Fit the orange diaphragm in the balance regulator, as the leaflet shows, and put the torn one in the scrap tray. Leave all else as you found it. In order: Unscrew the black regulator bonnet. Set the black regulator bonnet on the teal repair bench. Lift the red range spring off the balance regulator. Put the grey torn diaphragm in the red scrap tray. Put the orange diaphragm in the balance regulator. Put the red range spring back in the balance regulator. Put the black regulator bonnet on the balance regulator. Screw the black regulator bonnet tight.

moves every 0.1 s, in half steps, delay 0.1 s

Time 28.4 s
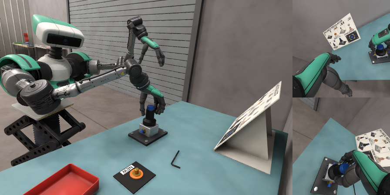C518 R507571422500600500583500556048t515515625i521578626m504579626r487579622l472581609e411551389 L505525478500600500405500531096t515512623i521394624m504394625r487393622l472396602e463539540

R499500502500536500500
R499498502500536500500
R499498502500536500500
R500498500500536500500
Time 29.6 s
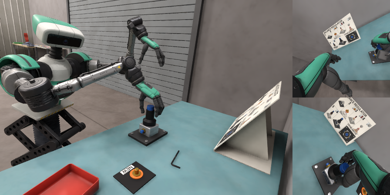C518 R507571422501600500597500476048t515515625i521578626m504579626r487579622l472581609e411548389 L505525478500600500405500531096t515512623i521394624m504394625r487393622l472396602e463539540

R502500501499536502500
R500500500500536500500
R498498499500536500500
R500498500500536500500e517486522
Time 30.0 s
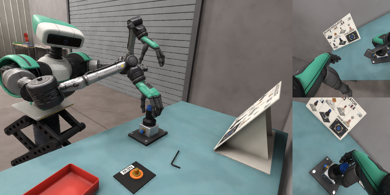C518 R507571422500600500587500450048t515515625i521578626m504579626r487579622l472581609e414547393 L505525478500600500405500531096t515512623i521394624m504394625r487393622l472396602e463539540

R502500501500536500500
R501500503498536499500
R500498500497536501500
R500498500499536502500
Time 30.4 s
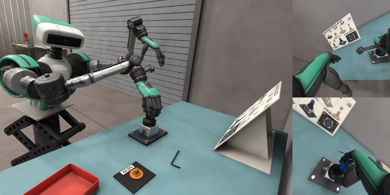C518 R508571422500600501572500431048t515515625i521578626m504579626r487579622l472581609e418545398 L505525478500600500405500531096t515512623i521394624m504394625r487393622l472396602e463539540

R500500500500536500500
R500500500500536500500
R500498500500536500500
R500498500500532500500
